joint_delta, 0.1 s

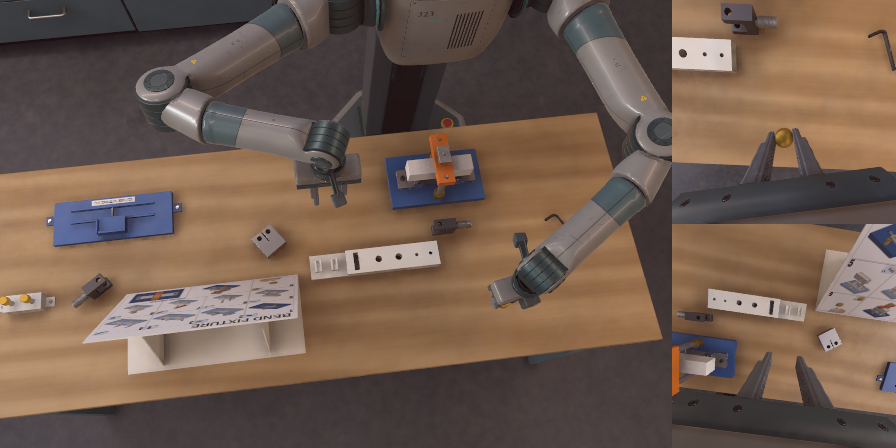R joints 101 61 -86 127 -77 98 68, 463 -307 216, 0 0 -100, -1 -100 0, 44. L joints 94 16 -101 73 -84 81 -113, 712 69 91, 1 0 -100, -19 98 -1, 31. Torso joints 680. Base. Camera 927 -348 1413, -32 4 -95, 12 99 0

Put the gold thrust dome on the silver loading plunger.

R500500500500500501500500 L555528513628533528595469 B500500500
